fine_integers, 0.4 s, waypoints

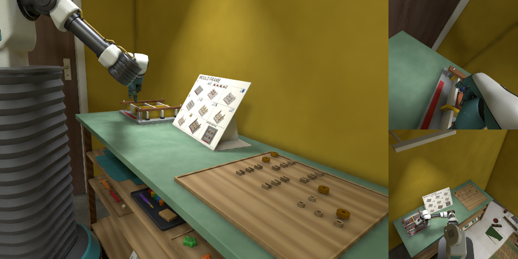R 425 -348 901, 0 1 -100, 87 49 1, 72, tips 15 -12 123, 15 105 124, 6 44 75, -10 40 66, -22 39 60. Base. Camera -945 -708 1126, 96 1 -27, 3 -100 5
42536,-34792,90079,-15922,-27071,-106,7197,1511,-1245,12292,1509,10532,12380,612,4370,7479,-995,3995,6605,-2175,3865,5982,0,0,0

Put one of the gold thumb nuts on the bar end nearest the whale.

42553,-34773,90074,-15922,-27073,-111,7129,1500,-1224,12298,1575,10530,12372,593,4373,7487,-1003,4064,6527,-2153,3863,5979,-892,-656,-20
